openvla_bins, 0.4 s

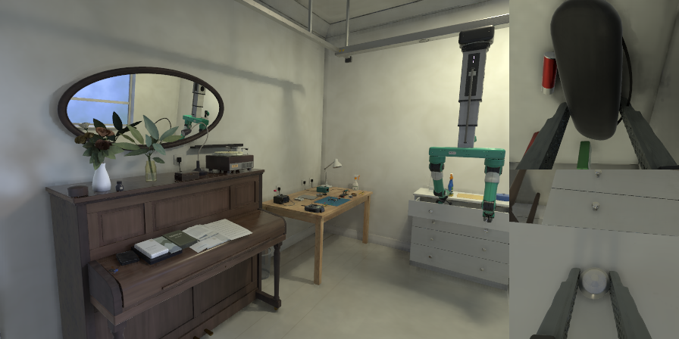R 2159 473 2608, 49 56 67, -77 -9 63, 34. L 1910 452 2977, -21 89 39, -64 18 -75, 59. Base. Camera 1554, 0 -99 -13

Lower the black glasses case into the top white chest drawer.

128 128 128 128 128 128 1 128 128 128 129 129 129 234 128 128 128
